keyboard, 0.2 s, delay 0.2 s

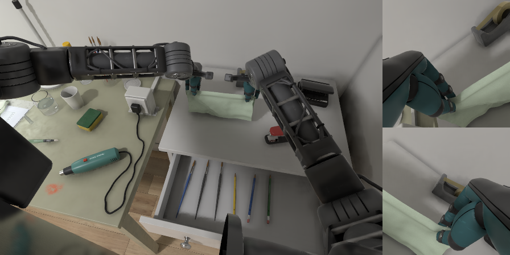R 157 548 528, -1 100 1, 19 -1 98, 0, tips 15 34 124, 21 47 125, 4 45 125, -13 47 121. L -16 547 563, 0 100 0, -23 0 -97, 0, tips 15 -37 125, 22 -51 126, 4 -51 126, -12 -47 122. Base. Camera 1523, -4 80 59, 100 5 0

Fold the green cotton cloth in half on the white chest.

R> a5 r3 s23 k1 L> a6 r4 s23 k1
